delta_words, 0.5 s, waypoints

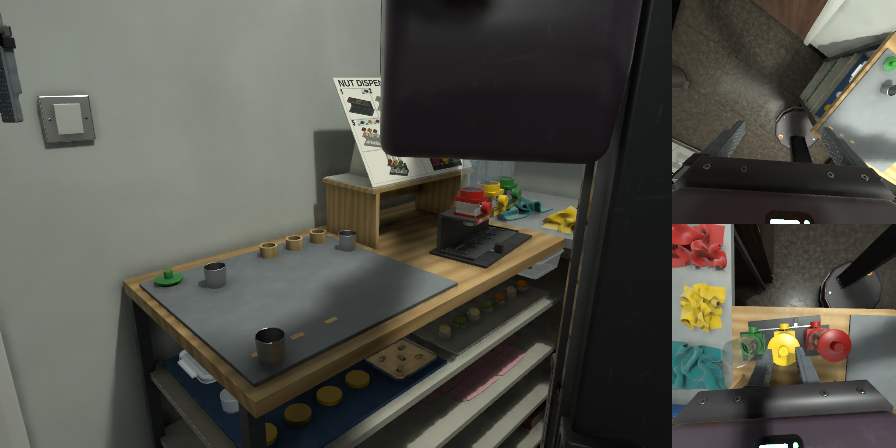R 378 101 1118, 19 97 -17, -67 0 -74, 31. L -365 23 437, 0 100 0, 34 0 94, 110. Base. Camera 411, 0 30 96, 100 1 0

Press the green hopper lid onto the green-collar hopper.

R left 93 down 16 near 29 cw 20 open 9 L left 1 down 1 B500500500
